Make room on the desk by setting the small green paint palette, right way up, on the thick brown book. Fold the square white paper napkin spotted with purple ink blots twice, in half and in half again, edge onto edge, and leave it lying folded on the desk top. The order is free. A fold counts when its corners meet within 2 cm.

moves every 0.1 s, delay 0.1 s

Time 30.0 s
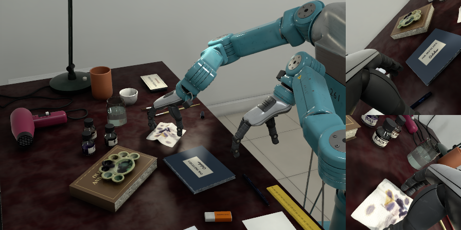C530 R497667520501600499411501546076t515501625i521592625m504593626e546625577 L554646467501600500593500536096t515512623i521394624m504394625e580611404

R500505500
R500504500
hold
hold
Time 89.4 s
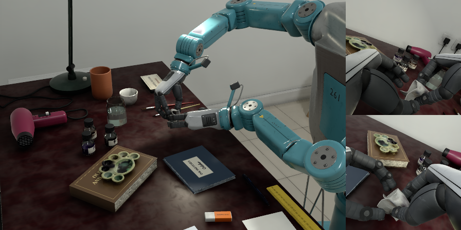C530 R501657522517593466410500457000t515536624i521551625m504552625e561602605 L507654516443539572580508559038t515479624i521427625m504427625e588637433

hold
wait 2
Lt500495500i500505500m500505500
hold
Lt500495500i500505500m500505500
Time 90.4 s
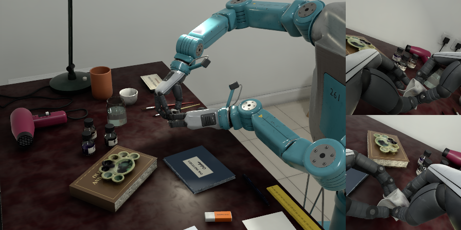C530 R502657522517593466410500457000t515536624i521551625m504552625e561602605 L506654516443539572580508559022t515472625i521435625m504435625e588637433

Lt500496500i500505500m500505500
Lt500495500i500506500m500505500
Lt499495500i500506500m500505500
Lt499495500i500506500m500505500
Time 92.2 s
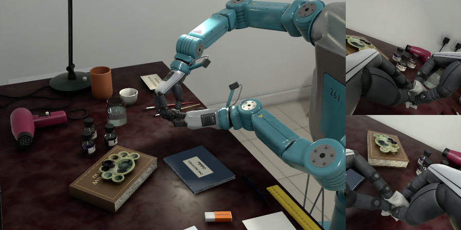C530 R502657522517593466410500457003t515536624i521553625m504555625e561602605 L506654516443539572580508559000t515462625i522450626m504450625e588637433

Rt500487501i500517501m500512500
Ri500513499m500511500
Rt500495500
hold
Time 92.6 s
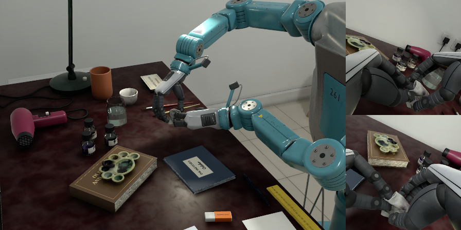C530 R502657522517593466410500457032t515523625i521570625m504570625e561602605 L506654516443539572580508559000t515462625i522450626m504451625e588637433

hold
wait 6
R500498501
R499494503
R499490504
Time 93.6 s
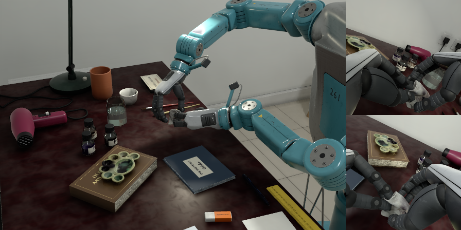C530 R501656522517593466410500457034t515523624i521571625m504571625e561601605 L506654516443539572580508559000t515462625i522450626m504451625e588637433

R499489504
R500490504
R500491504
R500493503
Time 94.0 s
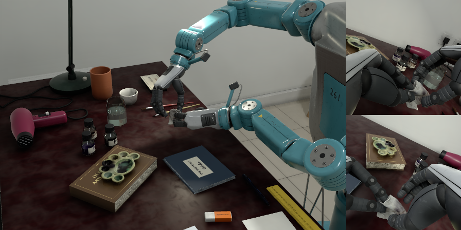C530 R501652524516593466410500457034t515523624i521571625m504571625e562599606 L506654516443539572580508559000t515462625i522450626m504451625e588637433

hold
hold
hold
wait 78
R503500497t500504500i500497500m500496500
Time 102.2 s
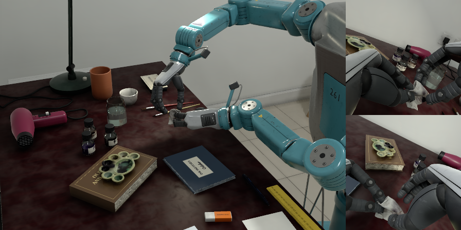C530 R501651524517593466410500457034t515523624i521571625m504571625e562599606 L506654516443539572580508559000t515462625i522450626m504451625e588637433

R506499495t500505500i500496500m500495500
R505500496t500505500m500495500
Rt500504500i500496500m500495500
Rt500504500m500495500
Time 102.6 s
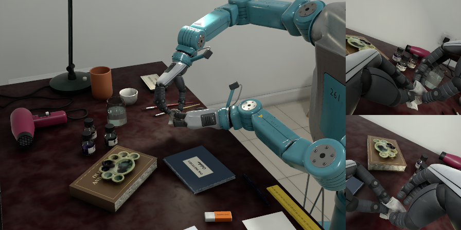C530 R503651523516593466410500457023t515528624i521567625m504565625e563599606 L506654516443539572580508559000t515462625i522450626m504451625e588637433

Rt500504500i500496500m500495500
Rt500504500i500496500m500495500
Rt500504500i500496500m500495500
Rt500504500i500496500m500495500
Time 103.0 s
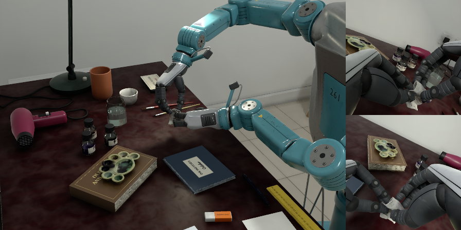C530 R503651523517593466410500457013t515533624i521562625m504559625e563599606 L506654516443539572580508559000t515462625i522450626m504451625e588637433

Rt500504500i500496500
Rt500504500i500496500
Ri500496500
Rt500503499i500498499m500498499
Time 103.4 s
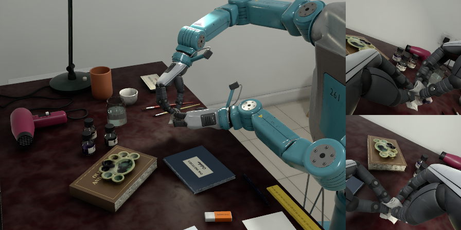C530 R503651523517593466410500457005t515537624i521558625m504556625e563599606 L506654516443539572580508559000t515462625i522450626m504451625e588637433

Rt500503499m500497499
Rt500503499
Rm500498500
hold
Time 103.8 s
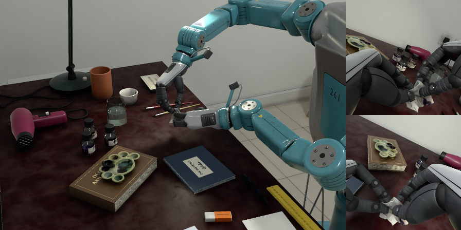C530 R503651523517593466410500457001t516539624i521557624m504553625e563599606 L506654516443539572580508559000t515462625i522450626m504451625e588637433

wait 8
Lt501492498i499505499m500501500
Lt501502499i500494501m500491501
Lt501515500i500480501m500478502
Lt501520499i500476500m500476500
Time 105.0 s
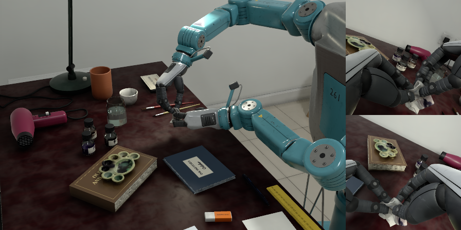C530 R503651523517593466410500457000t516540624i521557624m504553625e563599606 L506654516443539572580508559001t515463625i521448626m504445626e588637433

Lt500518499i500480498
Lt500509499m500492498
hold
Lt500501500
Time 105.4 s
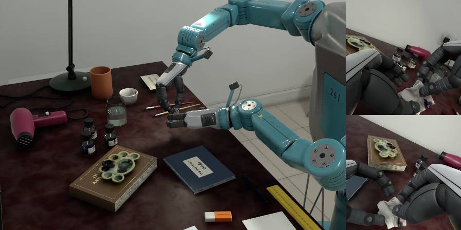C530 R503651523517593466410500457000t516540624i521557624m504553625e563599606 L506654516443539572580508559044t515482624i522424625m504424625e588637433

hold
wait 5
L504498496
L510493488
L515489480
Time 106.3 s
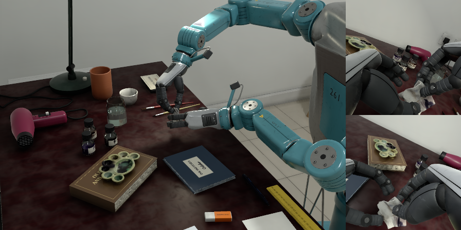C530 R503651523517593466410500457000t516540624i521557624m504553625e563599606 L508653514443539572580508559044t515483624i522424625m504424625e589638430

L518487476e503501471
L518488477500499499500e503499472
L516489480
L512492485
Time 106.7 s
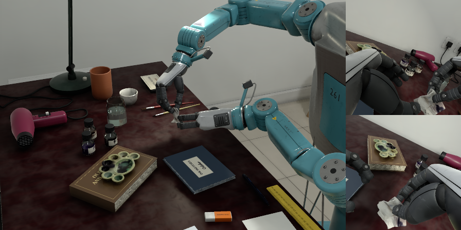C530 R503651523517593466410500457000t516540624i521557624m504553625e563599606 L516648505443540572580508560044t515483624i522424625m504424625e591638419

L506496492
hold
hold
L508496490
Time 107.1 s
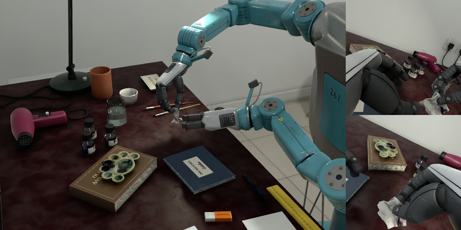C530 R503651523517593466410500457000t516540624i521557624m504553625e563599606 L517647503443540572580507560044t515483624i522424625m504424625e591638417

R500500499501500500500 L516492478e507499475
R501501498506500499500 L521490469500501501500e510497466
R502503498512499497500 L522489469e513497465
R502505498516499496500 L519491474e512497472
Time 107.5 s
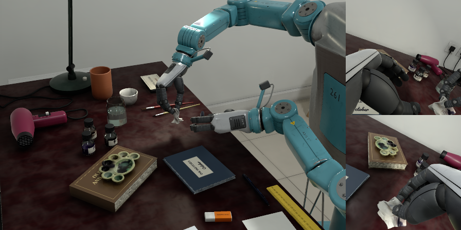C530 R503651523519595474410506457000t516540624i521557624m504553625e560601604 L525643492443540572580508559044t515483624i522424625m504424625e595638404

R503505498518499496500 L514493482
R503506498519499496500 L507497490
R503506498519499496500
R502506498518499496500
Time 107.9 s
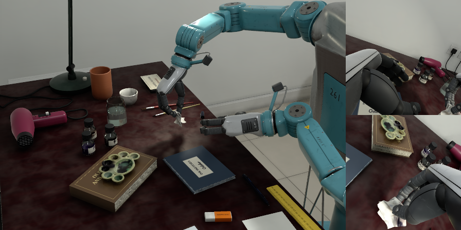C530 R505654523524597500412522459000t516540624i521557624m504553625e552604596 L529641487443540572580508559044t515483624i522424625m504424625e598637399

R502506498518499496500
R503506498518498496500e480502475
R503507498517498495500
R502507499512499490500
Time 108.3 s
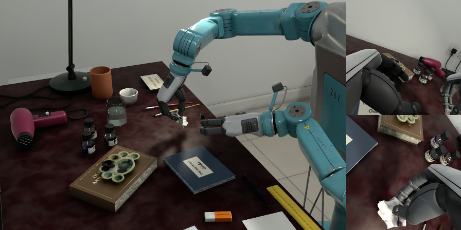C530 R506656523530592525414538465000t516540624i521557624m504553625e544606586 L529641487443539572580508559044t515483624i522424625m504424625e598637399

R501508500507500485500
R500508501504501482500
R500508501502501482500
R500508501501501482500
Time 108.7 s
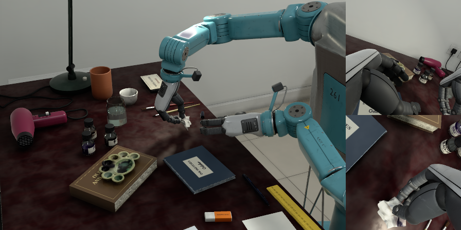C530 R507659524552580531426560469000t516540624i521557624m504553625e539608578 L529641487443540572580508559044t515483624i522424625m504424625e598637399

R498509500501501484500
R493509497500501489500
R488508495500501495500
R486508494
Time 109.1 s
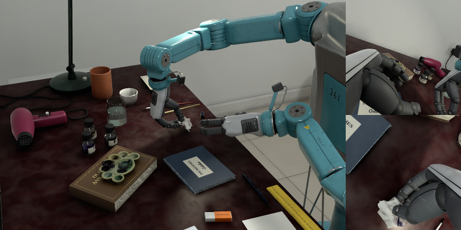C530 R505663523565570530437572470000t516540624i521557624m504553625e536610570 L529641487443540572580508559044t515483624i522424625m504424625e598637399

R486508493
R486507493
R487506494
R489505495
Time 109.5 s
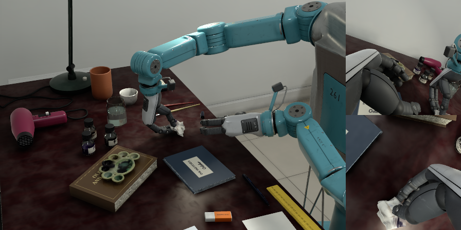C530 R500665520565570530437572470000t516540624i521557624m504553625e535611565 L529641487443540572580508559044t515483624i522424625m504424625e598637399

R491505495
R494503497
hold
hold
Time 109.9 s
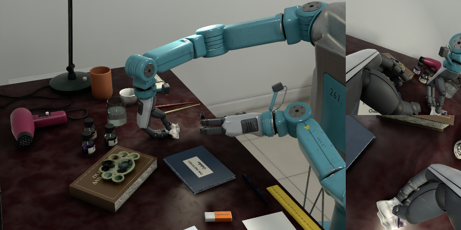C530 R497667519565570530437572470000t516540624i521557624m504553625e533611560 L529641487443539572580508559044t515483624i522424625m504424625e598637399

hold
R499500499497500506500t500499500m500501500
R498499499494500513500t500494501i500505501m500507501
R498499500492499516500t499487501i500511501m500513500
R498499499492499516500t500486501i500511501m500513500
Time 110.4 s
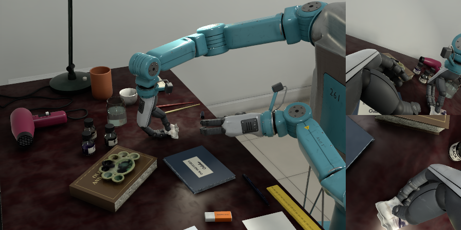C530 R496667518556579527429562467007t516536624i521560625m504557625e536611568 L529641487443539572580508559044t515483624i522424625m504424625e598637399

R497500499492500516500m500510500e511498527
R497500499492501516500i500505501m500507501 L500500500
R498501499492500516500i500505500m500503500
R498501499492500516500
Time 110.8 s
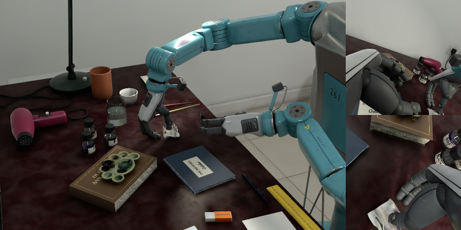C530 R494667517535592517417539461029t515524625i521567625m504569625e541611579 L529641487443539572580508559044t515483624i522424625m504424625e598637399

R499501500492500516500i500504500
R500500500492500516500
R501500501492500516500i500500501
R502500501493500516500i500498500
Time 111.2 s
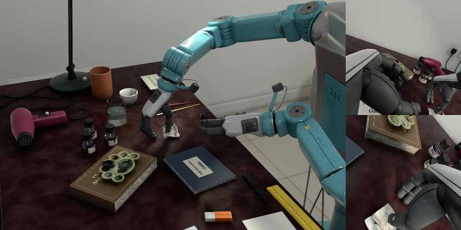C530 R492667517512599506411513457032t515524625i521571625m504570625e547612588 L529641487443539572580508559044t515483624i522424625m504424625e598637399

R502500501493500515500
R502500500493500514500
R501502500495500510500
R501504500497500506500
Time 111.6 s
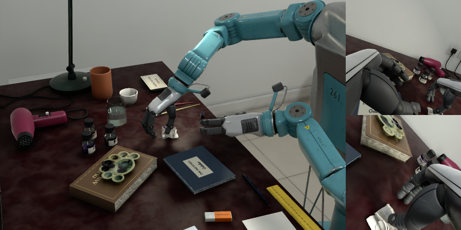C530 R493667517491600496410490457031t515524625i521569625m504570625e552613594 L529641487443539572580508559044t515483624i522424625m504424625e598637399

hold
R501502501t500501499
R500495501
R500487501500500499500
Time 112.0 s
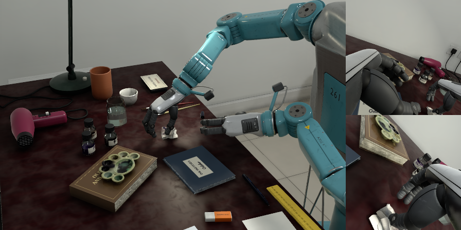C530 R493667517488599494411486457030t515525624i521569625m504570625e553612595 L529641487443539572580508559044t515483624i522424625m504424625e598637399

R502484501502500496500
R505487502504500492500
R507490502505500489500
R507492503506500488500
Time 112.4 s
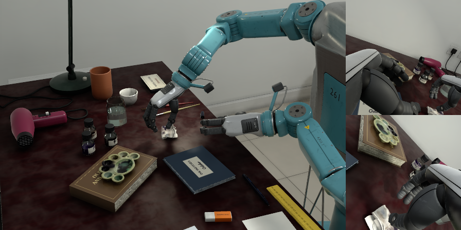C530 R494662518495600498410495457030t515525624i521569625m504570625e551610594 L529641487443539572580508559044t515483624i522424625m504424625e598637399

R507494502505500489500
R505496502504500492500
R503498501502500496500
hold
